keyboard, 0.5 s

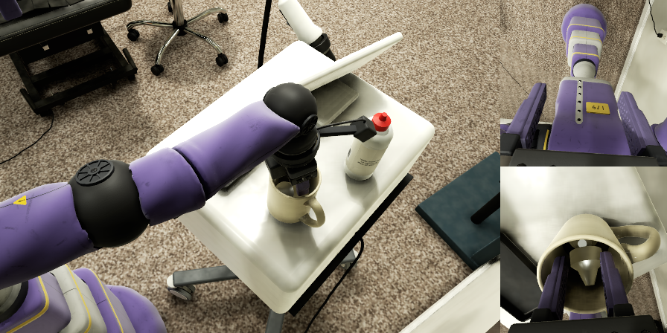R 90 541 315, 18 98 6, 32 0 -95, 30. L -255 269 383, 0 100 0, 55 0 -83, 68. Camera 1646, 3 85 53, 100 -3 0

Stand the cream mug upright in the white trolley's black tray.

R> a14 r34 w24 i1 l2 x4
